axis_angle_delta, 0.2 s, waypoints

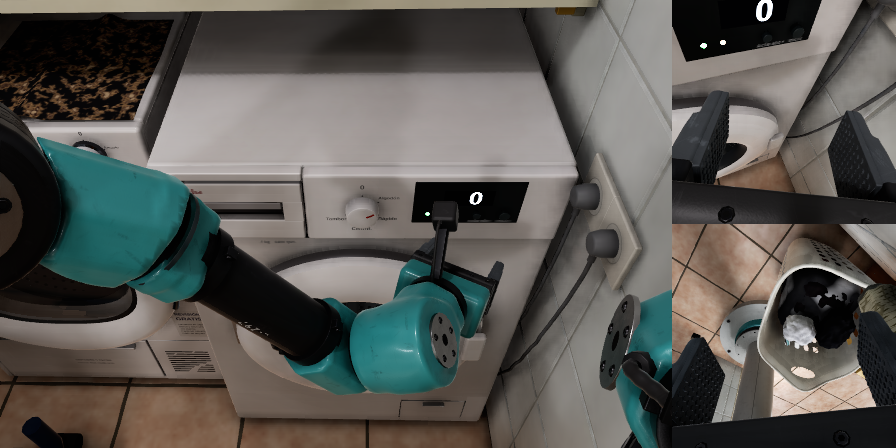R 692 -269 932, 0 0 -100, 0 -100 0, 94. L 854 19 824, 89 22 -41, 25 -97 0, 70. Camera 453 -167 1380, 47 47 -75, 68 -73 -3

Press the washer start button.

right position: 0.0 0.0 0.0
left position: -1.2 0.5 0.9; rotation: 0.39 -0.15 0.91 0.5; gripper: 9.4
